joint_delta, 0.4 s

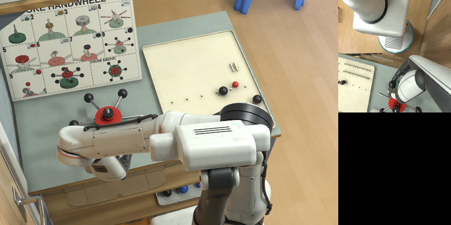R joints -57 1 126 -50 78 -105, 383 193 1032, 73 -50 -47, -52 5 -86, 12, tips 22 42 176, 22 88 178, 9 64 89, -15 60 80, -31 60 72. Torso joints 540. Base. Camera -352 344 2333, 51 -19 -84, -30 -95 3

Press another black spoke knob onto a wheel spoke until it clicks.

R343625502316492615488t501510497i501491498m500500500r500500500l501500500 B500500500
